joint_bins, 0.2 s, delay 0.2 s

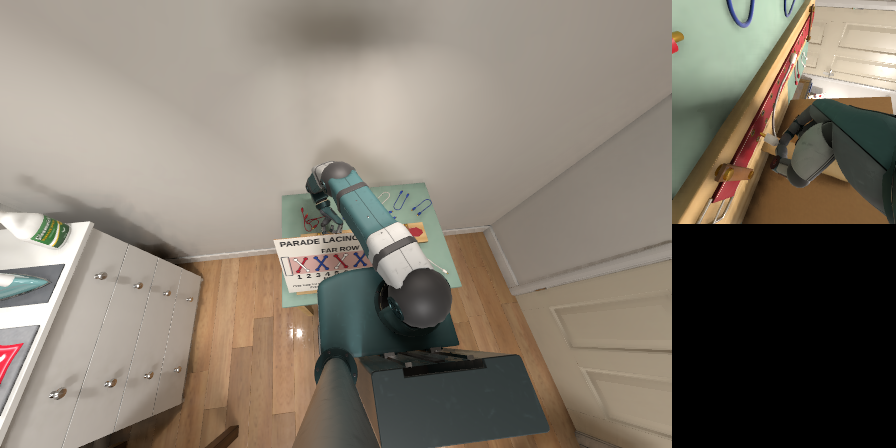R joints -21 89 59 93 113, 389 153 64, -75 30 -59, -37 -93 0, 0, tips 18 35 106, 20 48 107, 7 45 63. Torso joints 833. Base. Head -6 63. Camera 3 167 965, 45 -4 -89, -10 -100 0

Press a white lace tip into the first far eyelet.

128 131 126 128 128 0 128 128 128 128 128 128 128 128 128 128 128 128 128 128 128
